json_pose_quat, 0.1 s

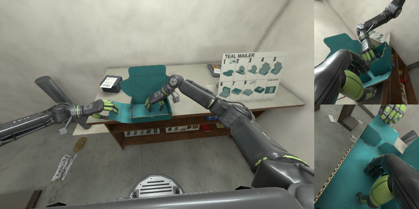R 507 -21 837, 0 1 -100, -4 100 1, 51, tips 15 15 123, 21 80 125, 4 82 125, -13 83 122, -28 85 109. L 448 207 887, 16 -61 -77, -20 74 -64, 38, tips 15 -20 124, 21 -72 126, 4 -73 125, -13 -73 122, -27 -75 109. Base. Head -4 49. Camera 99 -3 1352, 66 -5 -75, -7 -100 0
{"right": {"position": [0.507, -0.021, 0.837], "rotation": [0.001, -0.020, 1.000, 0.004], "gripper": 0.051, "thumb": [0.015, 0.015, 0.123], "index": [0.021, 0.080, 0.125], "middle": [0.004, 0.082, 0.125], "ring": [-0.013, 0.083, 0.122], "little": [-0.028, 0.085, 0.109]}, "left": {"position": [0.448, 0.207, 0.887], "rotation": [0.043, -0.123, 0.933, -0.335], "gripper": 0.038, "thumb": [0.015, -0.020, 0.124], "index": [0.021, -0.072, 0.126], "middle": [0.004, -0.073, 0.125], "ring": [-0.013, -0.073, 0.122], "little": [-0.027, -0.075, 0.109]}, "base": [0.000, 0.000, 0.000], "head": [-0.069, 0.850]}

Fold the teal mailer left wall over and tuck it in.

{"right": {"position": [0.506, -0.024, 0.826], "rotation": [-0.001, -0.020, 1.000, 0.000], "gripper": 0.055, "thumb": [0.016, 0.012, 0.124], "index": [0.021, 0.082, 0.125]}, "left": {"position": [0.450, 0.200, 0.900], "rotation": [0.044, -0.124, 0.932, -0.337], "gripper": 0.036, "thumb": [0.015, -0.022, 0.124], "ring": [-0.013, -0.074, 0.122]}}
